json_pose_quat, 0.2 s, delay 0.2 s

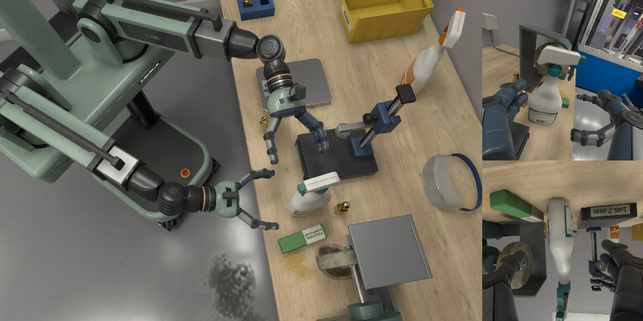R 695 16 1016, 72 60 -34, -64 77 0, 116, tips 0 -67 146, 12 66 146, -12 66 146. L 696 120 1128, 74 -62 -25, -58 -78 23, 107, tips 0 63 146, 12 -62 147, -12 -62 147. Camera 762 -163 1814, -22 26 -94, 81 58 -3
{"right": {"position": [0.695, 0.016, 1.016], "rotation": [0.540, -0.277, 0.770, 0.196], "gripper": 0.116, "thumb": [0.000, -0.067, 0.146], "index": [0.012, 0.066, 0.146], "middle": [-0.012, 0.066, 0.146]}, "left": {"position": [0.696, 0.120, 1.128], "rotation": [0.277, 0.770, -0.178, 0.546], "gripper": 0.107, "thumb": [0.000, 0.063, 0.146], "index": [0.012, -0.062, 0.147], "middle": [-0.012, -0.062, 0.147]}}

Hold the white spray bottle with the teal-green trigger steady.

{"right": {"position": [0.717, 0.036, 1.006], "rotation": [0.541, -0.274, 0.771, 0.193], "gripper": 0.102, "thumb": [0.000, -0.060, 0.147], "index": [0.012, 0.060, 0.148], "middle": [-0.012, 0.060, 0.148]}, "left": {"position": [0.712, 0.111, 1.124], "rotation": [0.280, 0.770, -0.181, 0.545], "gripper": 0.099, "thumb": [0.000, 0.057, 0.146], "index": [0.012, -0.057, 0.147], "middle": [-0.012, -0.057, 0.147]}}
